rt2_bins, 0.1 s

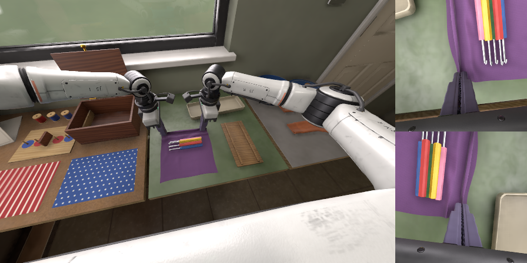R 529 -105 21, 6 10 -99, 100 -1 6, 2. L 532 75 21, 6 -10 -99, -100 0 -6, 2. Base. Head -10 52. Camera 144 -13 497, 61 -11 -79, -17 -98 0

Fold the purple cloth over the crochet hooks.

0 126 128 131 128 123 128 247 126 128 131 128 122 128 246 128 128 128 128 128
